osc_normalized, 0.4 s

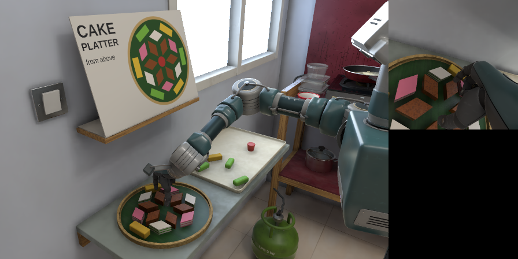R 605 -34 69, 11 2 -99, 75 -65 7, 49, tips 15 3 125, 15 90 126, 6 44 74, -10 41 66, -21 39 60. Base. Camera 238 673 666, 31 -85 -42, -94 -34 1

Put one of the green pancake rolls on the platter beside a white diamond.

[-0.060, -0.300, 0.013, 0.048, -0.097, -0.430, -0.02, 0.000, 0.000, 0.000, 0.000, 0.000, 0.000, 0.000, 0.000, 0.000, 0.000, 0.000, 0.000, 0.000, 0.000, 0.000, 0.000, 0.000, 0.000]
